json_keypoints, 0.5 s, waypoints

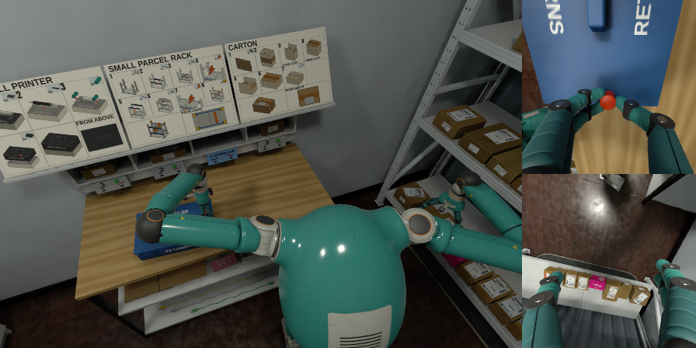R 199 -520 71, 0 0 -100, 87 50 0, 126, tips 0 -75 146, 12 74 147, -12 74 147. L 346 451 100, -2 0 -100, 100 9 -2, 13, tips 0 16 145, 12 -13 146, -12 -13 146. Base. Camera -365 265 1084, 67 -5 -74, -11 -99 -3
{"right": {"points": [198.9, -519.5, 190.9, 135.4, -556.1, 71.0, 262.0, -483.1, 70.8], "thumb": [0.0, -74.9, 145.6], "index": [11.5, 73.7, 146.7], "middle": [-11.5, 73.7, 146.7]}, "left": {"points": [348.3, 450.6, 219.8, 362.0, 452.2, 99.5, 329.6, 449.4, 100.1], "thumb": [0.0, 16.2, 144.5], "index": [11.5, -13.4, 146.3], "middle": [-11.5, -13.5, 146.1]}, "base": [0.0, 0.0, 0.000]}

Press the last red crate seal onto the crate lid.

{"right": {"index": [11.5, 73.6, 146.8], "middle": [-11.5, 73.6, 146.8]}, "left": {"points": [347.0, 451.1, 216.0, 354.5, 452.2, 95.9, 334.6, 450.4, 96.3], "thumb": [0.0, -1.3, 136.4], "index": [11.5, -0.2, 141.2], "middle": [-11.5, 0.3, 140.3]}}
